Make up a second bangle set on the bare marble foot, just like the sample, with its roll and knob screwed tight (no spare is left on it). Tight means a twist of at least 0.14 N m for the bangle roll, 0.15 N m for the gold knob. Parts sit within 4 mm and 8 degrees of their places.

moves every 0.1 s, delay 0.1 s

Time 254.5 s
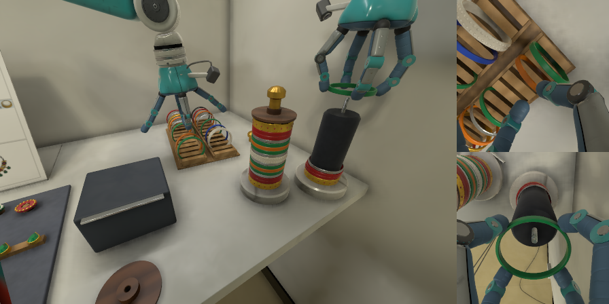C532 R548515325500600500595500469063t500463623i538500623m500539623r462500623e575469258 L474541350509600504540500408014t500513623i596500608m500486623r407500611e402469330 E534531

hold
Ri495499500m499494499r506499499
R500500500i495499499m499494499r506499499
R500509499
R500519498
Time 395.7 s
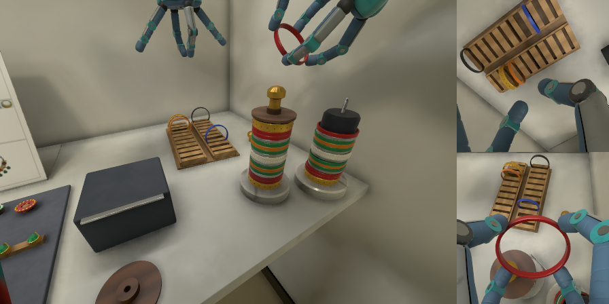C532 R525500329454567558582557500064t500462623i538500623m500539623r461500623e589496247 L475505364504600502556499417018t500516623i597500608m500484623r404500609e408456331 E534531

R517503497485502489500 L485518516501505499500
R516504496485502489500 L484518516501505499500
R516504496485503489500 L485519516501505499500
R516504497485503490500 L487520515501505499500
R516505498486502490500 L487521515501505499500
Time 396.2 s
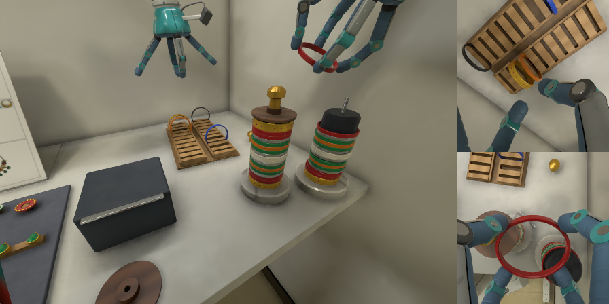C532 R536504327474590534592534481063t500462623i538500623m500539623r461500623e586481252 L467518375507600503547500412018t500516623i597500608m500484623r404500609e405460330 E534531

R515505498486502489500 L486522515501506499500
R514504496485503489500 L487523514501506499500
R512504496485503489500 L489524511
R510506498486502489500 L492524508500501499500
R508509499489502492500 L496523505
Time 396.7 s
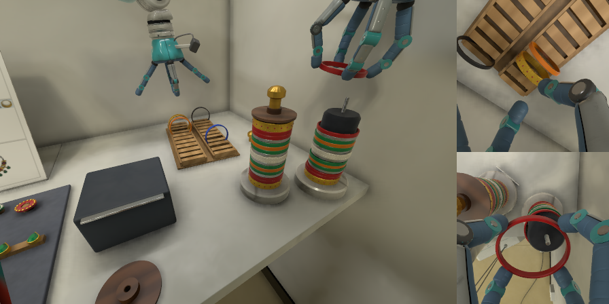C532 R544508325492599510595510472063t500462623i538500623m500539623r461500623e578473256 L461530382508600504540500408018t500516623i597500608m500484623r404500609e404465331 E534531

R508515498495501496500 L498521502
R508515498 L499515500
R505507499
R500500499 L499499499
hold
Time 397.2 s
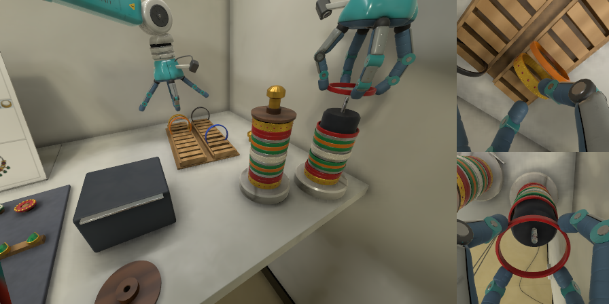C532 R548514325500600500595500470063t500462623i538500623m500539623r461500623e573473258 L459540383509600503540499408018t500516623i597500608m500484623r404500609e405470331 E534531

hold
R500509499499500499500
R500519498 L500500499
R500520499 L500506499
R501517500 L500512499
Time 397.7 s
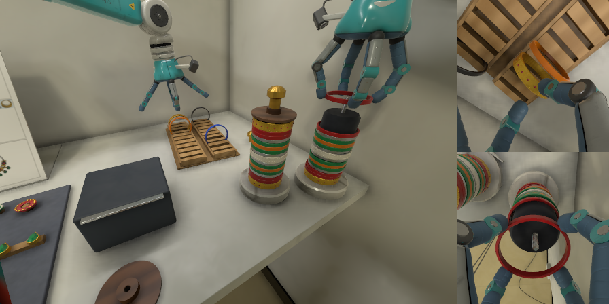C532 R548519324501600499595499470063t500462623i538500623m500539623r461500623e573476258 L459541383509600503540499408018t500516623i597500608m500484623r404500609e405470331 E534531

R501518499 L499513499
R500517499 L499511500
R500510499i495499500r505499499 L499506499
R500502499i495499499r505499499
Ri495499499r505499499
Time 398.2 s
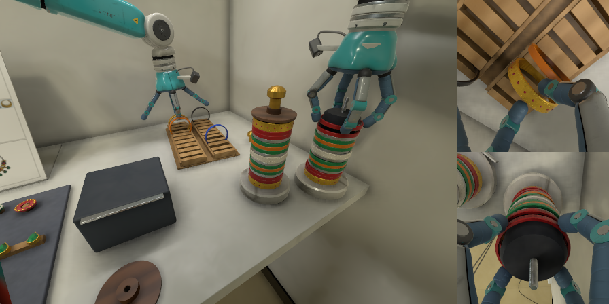C532 R549528325500600499595499470063t500462623i539500623m500539623r462500623e573481257 L459547383509600503540499408018t500516623i597500608m500484623r404500609e406473332 E534531

Ri495499499r505499499
Rt500503499i496499499m500496499r504499499 Lt500495500m500504500
Rt500501500i499500500m500499500r501500500 Lt500494500m500505500
Rt500499500i501500500m500501500r499500500 Lt500494500m500505500
Rt500498500i502500500m500502500r498500500 Lt500496500
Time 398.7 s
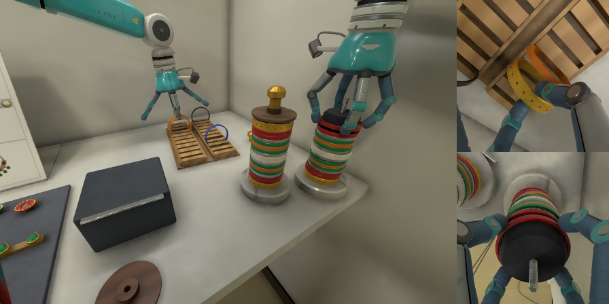C532 R549529325501600499595499470064t500461623i539500623m500539623r461500623e573481257 L459547383509600503540499408012t500512624i597500608m500487624r404500609e406473332 E534531

Rt500497500i503500500m500503500r497500500 Lt500496498i499500501m500506497r501500501
Rt500496500i504500500m500505500r495500500 Lt500494496i496500503m500510494r505500504
Rt500495500i505500500m500505500r494500500 Li494500505
Rt500496500m500504500 Lt500492496m500511495r505500504
Li495500504m500510496r505500504
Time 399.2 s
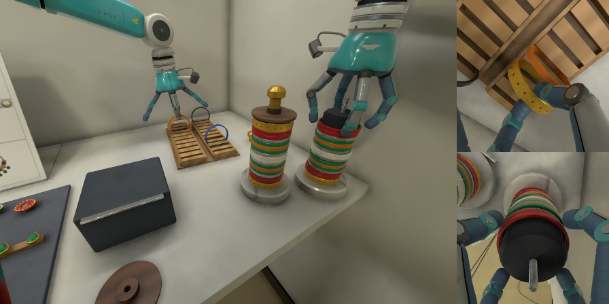C532 R549529325501600499595499470076t500455623i545500623m500545623r455500623e573481257 L459547383509600503540499408009t500511623i592500612m500488623r408500612e406473332 E534531

Li495500504r505500504
R499496499 Li494500504r506500504
R499483499
R499467500e500481502 Li497500502r504500502
R495457500501500500500e499474503 Li496500502r504500502
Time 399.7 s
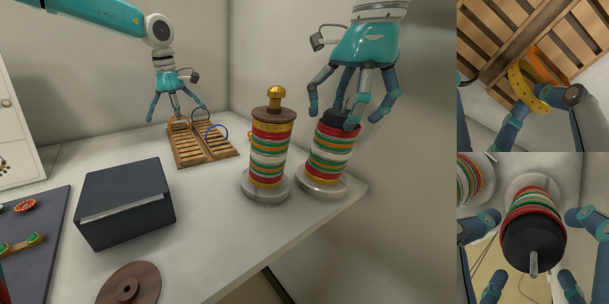C532 R549522325501600500595499470078t500455623i545500623m500546623r454500623e573478257 L459547383509600503540499408009t500510623i585500617m500488624r416500617e406473332 E534531

R491456499502500501500 L500497499i496500502r504500502
R489466499507499505500 L500490500
R489479501512497509500 L500480500t500493497i497500502r503500502
R488487501514497511500 L501469499
R485489501515497512500 L501461497
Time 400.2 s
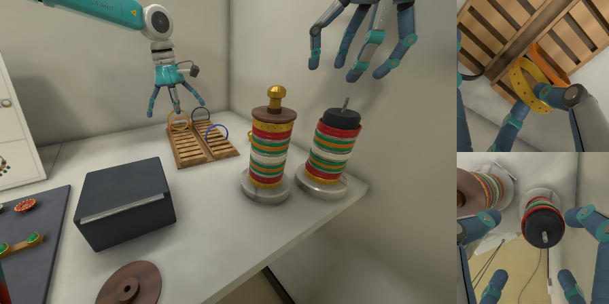C532 R544507326491599513596512473078t500454623i545500623m500546623r454500623e578473256 L460542383509600503540499408009t500510624i581500620m500488624r420500620e406471331 E534531

R483490501515497512500 L506457488500498501500
R484491501515497511500 L513458478499495501500
R484492501515497511500 L519460475499493501500e502480499
R482492501515497512500 L523461475499491502500
R483491502515497511500 L525464473499491502500i501500499
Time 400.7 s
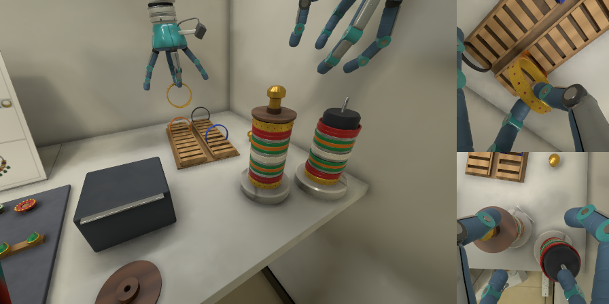C532 R533502327467585541590541488078t500454623i545500623m500546623r454500623e588485251 L468518373506600503549500413009t500510624i579500621m500488624r421500620e405460330 E534531

R483491502515496511500 L525466470498492502500
R483492502515496511500 L524466470498492502500
R483493502515497511500 L524465470499492501500i499500500
R483493501515497512500e502523490 L524463471499491501500
R483493500515497512500 L523463471498491502500
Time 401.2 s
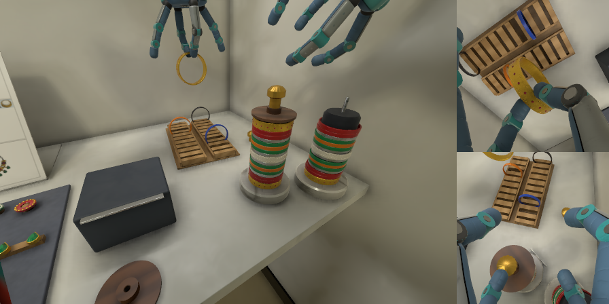C532 R524498329449564557581559505078t500454623i545500623m500546623r454500623e589495247 L480502359503600502561500421009t500510624i579500620m500488624r421500620e410454331 E534531

R483493500515497511500 L522465471499492502500
R482492501515496511500 L520468473499493501500
R482491502515496511500 L518471477499493501500
R482491502515497511500 L515475481499494501500
R484491502515497511500 L509485489
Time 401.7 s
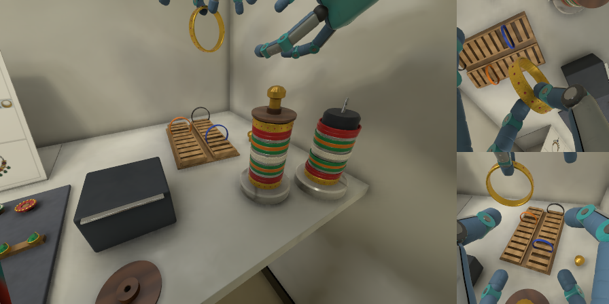C532 R514494331434530568564570531078t500454623i545500623m500546623r454500623e585510241 L492484344500600500572500431009t500510624i578500620m500488624r421500620e422446333 E534531

R484492502515497511500 L502494496
R484494503515497511500
R484495505513497510500
R480495510508498507500
R476495513e483493512
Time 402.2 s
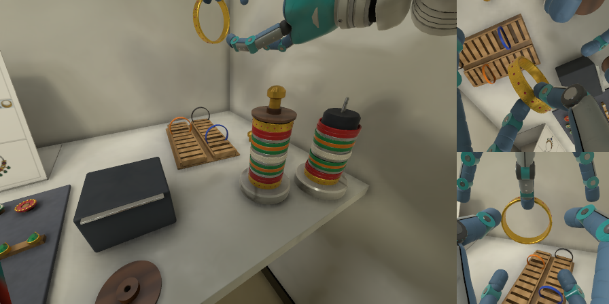C532 R504490334427501568549571551078t500454623i545500623m500546623r454500623e577518240 L493483343500600500573500431009t500510624i578500620m500488624r421500620e423446333 E534531

R483496509501500500500
hold
R500498499
hold
R497499500500501500500
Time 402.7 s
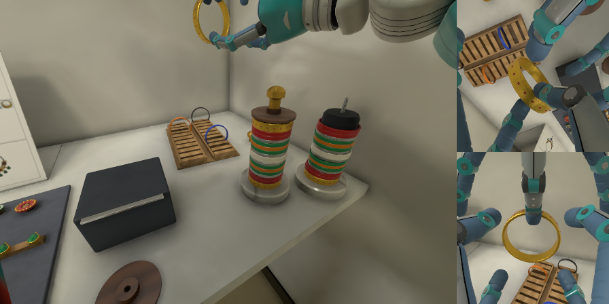C532 R500490336427500568549571551078t500454623i545500623m500546623r454500623e575516242 L493483343500600500573500431009t500510624i578500620m500488624r421500620e423446333 E534531

R491501504500505500500
R485503509499508499500
R483502511499506499500
R485500510500503500500
R492499506
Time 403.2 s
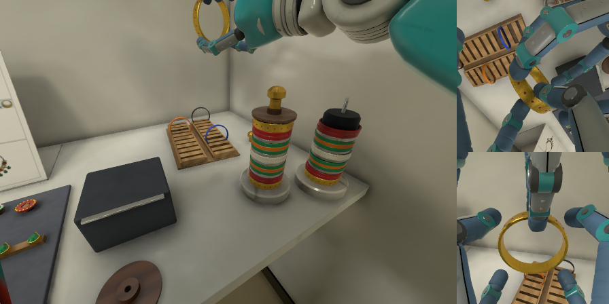C532 R494491341433501575553571546078t500454623i545500623m500546623r454500623e564517244 L493483343500600500573500431009t500510624i578500620m500488624r421500620e423446333 E534531

hold
hold
hold
R499498499t500509500i491500500m500491500r508500500
Rt500512500i488500500m500488500r512500500
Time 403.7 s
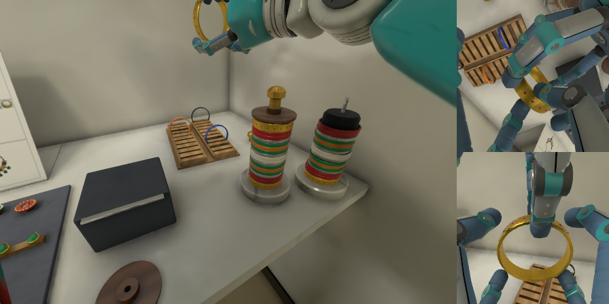C532 R493492342434501575553571547075t500456623i544500623m500544623r455500623e564517244 L493483343500600500573500431009t500510624i578500620m500488624r421500620e423446333 E534531

Rt500511500i489500500m500489500r512500500
Rt500503499i495500499m500495499r505500499
Rt500503499i495500499m500493499r506500499
hold
Rm500494499
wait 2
Lt500497498m500506497
Lt500501500m500501500
Lt500501500m500498500
Lt500502500m500497500
Lt500503500m500496500
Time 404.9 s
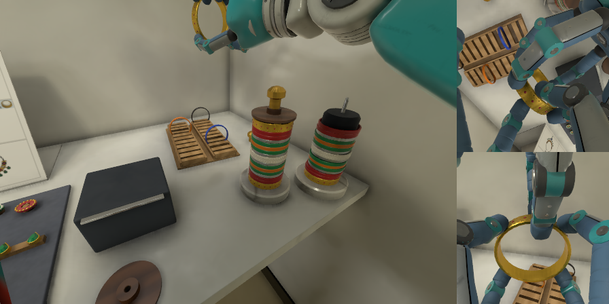C532 R493492342434501575553571546063t500462623i537500623m500539623r461500623e564517244 L493483343500600500573500431013t500512624i578500620m500486624r421500620e423446333 E534531

Lt500507499i505500497m500494499r495500497
Lt500505499i510500494m500497499r489500493
Li511500494r489500493
Li509500494r489500492
Li508500494r492500494
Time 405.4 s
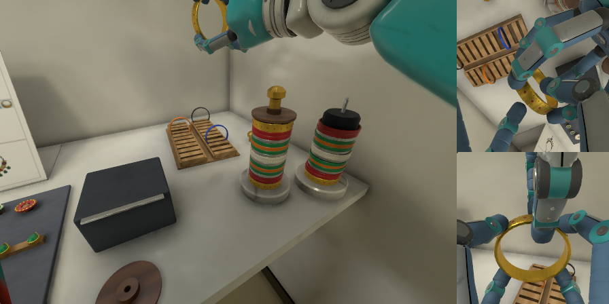C532 R493492342434501575553571546063t500462623i537500623m500539623r461500623e564517244 L493483343500600500573500431023t500518623i590500614m500482623r410500614e423446333 E534531

Li506500495r494500495
Li505500496
L500494499
L499487499
R506499494 L499486499
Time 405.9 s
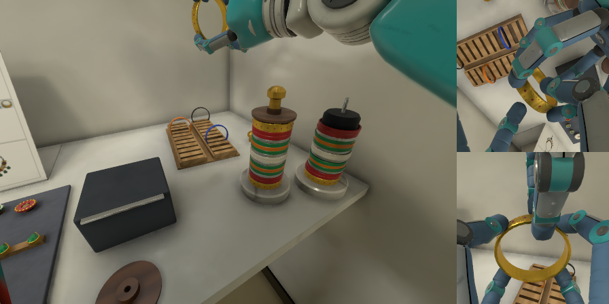C532 R493492342434501575553571546063t500462623i537500623m500539623r461500623e564517244 L493482343500600500573500431023t500518623i596500609m500482623r404500609e423446333 E534531

R517502484e517510489
R525504480498500499500e524512485 L500497498
R527504480496500497500e523509486
R524503485492501495500e520503491
R519503490488502492500
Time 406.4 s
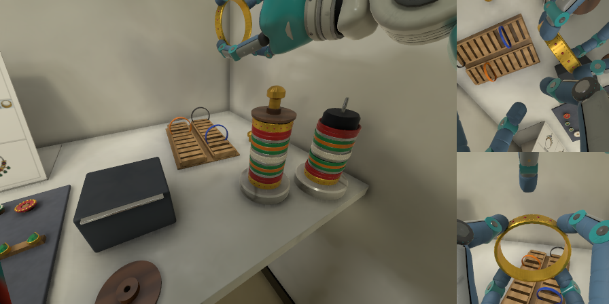C532 R505494333434509575557571541063t500462623i537500623m500539623r461500623e574522238 L493479343500600500573500431023t500518623i596500609m500482623r404500609e424444333 E534531

R516502494486502490500
R515502495486502490500
R516503496485502490500
R517502496485502490500
R517502496485502490500
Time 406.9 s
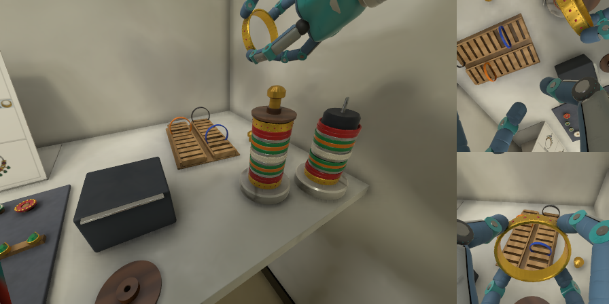C532 R515498331442541571571567519063t500462623i537500623m500539623r461500623e581513242 L493479343500600500573500431023t500518623i596500609m500482623r404500609e424444333 E534531

R517503497485502489500
R517503497485502489500
R516503497486503490500
R517503497486503490500
R517503496485502490500
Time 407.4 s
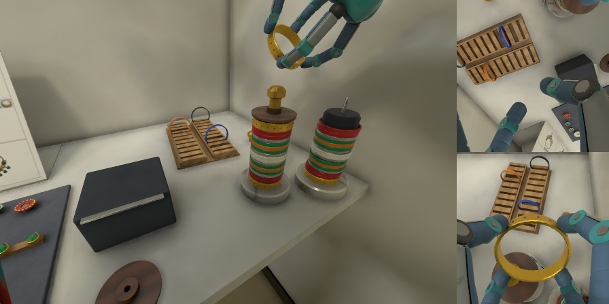C532 R525501329456569558584554498063t500462623i537500623m500539623r461500623e584500247 L493479343500600500573500431023t500518623i596500609m500482623r404500609e424444333 E534531

R517503496485502490500
R516504496485502490500
R516504496485502490500
R516503497486502489500
R516503498486502490500
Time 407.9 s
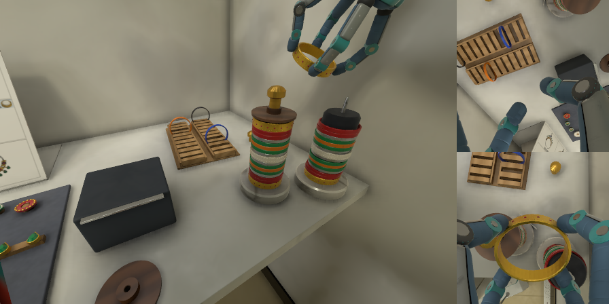C532 R534504327472588538591537483063t500462623i537500623m500539623r461500623e584491251 L493479343500600500573500431023t500518623i596500609m500482623r404500609e424444333 E534531

R516503498485502490500
R516504498485502490500
R515503499486503490500
R513504499486503490500
R511505498486502490500
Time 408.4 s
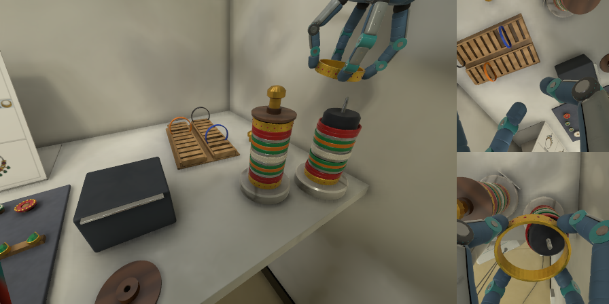C532 R544508326492599510595510471063t500462623i537500623m500539623r461500623e575477257 L493479343500600500573500431023t500518623i596500609m500482623r404500609e424444333 E534531

R509509498489501492500
R509515498495501496500
R508514498
R504506499
hold
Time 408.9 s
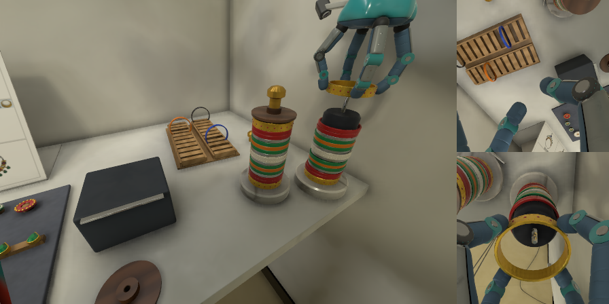C532 R548515325500600500595500470063t500462623i537500623m500539623r461500623e571476258 L493479343500600500573500431023t500518623i596500609m500482623r404500609e423444333 E534531

hold
hold
R500508499501500499500
R499517499
R498517499e503507498
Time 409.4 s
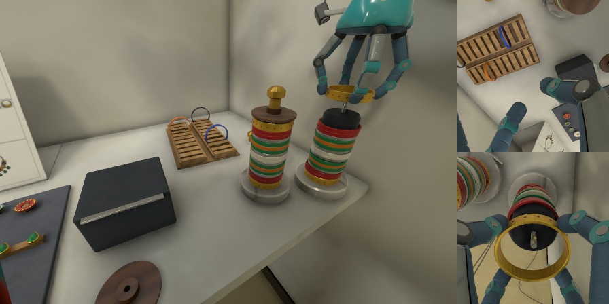C532 R548518325501600500595500470063t500462623i537500623m500539623r461500623e571478258 L493479343500600500573500431023t500518623i596500609m500482623r404500609e424444333 E534531

R498514499e502506498
R500513499501500500500
R500514499i496499500m499494499r506499499
R500508500i496499500m499494499r506499499
Ri496499499m499494499r506499499
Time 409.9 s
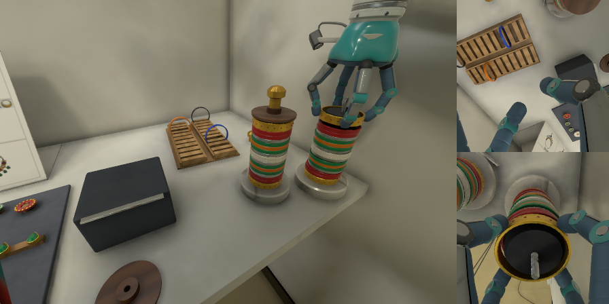C532 R548526325501600501595500470063t500462623i538500623m500539623r461500623e572483257 L493479343500600500573500431023t500518623i596500609m500482623r404500609e423444333 E534531

R499498499i495499499m499494499r506499499
hold
Ri497499499m499496499r504499499
Rt500501500i499500500m500499500r501500500
Rt500499500i501500500m500501500r499500500
Rt500498500i502500500m500502500r498500500
Rt500496500i503500500m500503500r497500500
Rt500495500i505500500m500504500r495500500
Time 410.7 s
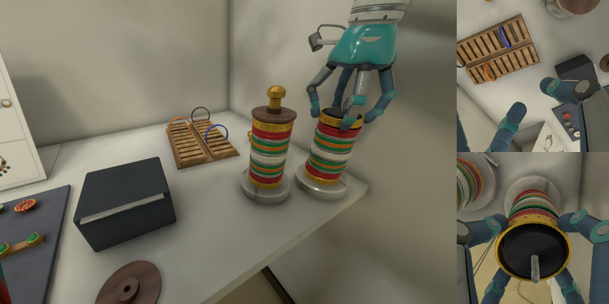C532 R548526325501600501595500470066t500461623i539500623m500541623r460500623e572483257 L493479343500600500573500431023t500518623i596500609m500482623r404500609e424444333 E534531

Rt500494500i506500500m500505500r495500500
Ri505500500r496500500
hold
hold
R499496499
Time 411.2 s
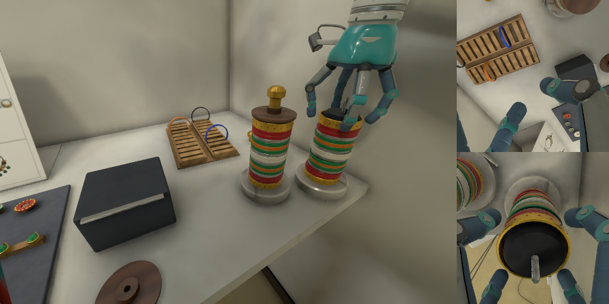C532 R548526325501600501595500470077t500454623i545500623m500545623r455500623e572483257 L493479343500600500573500431023t500518623i596500609m500482623r404500609e424444333 E534531

R500486500
R500474501
R500470501
R500473499
R500483499
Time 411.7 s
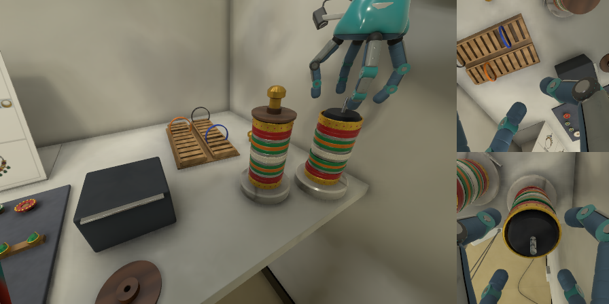C532 R548515326501600501595500470078t500454623i546500623m500546623r454500623e572477258 L493479343500600500573500431023t500518623i596500609m500482623r404500609e424444333 E534531

R500493499
hold
hold
R498487496502500500500
R496477493505500500500
R493476486507500500500e522495494
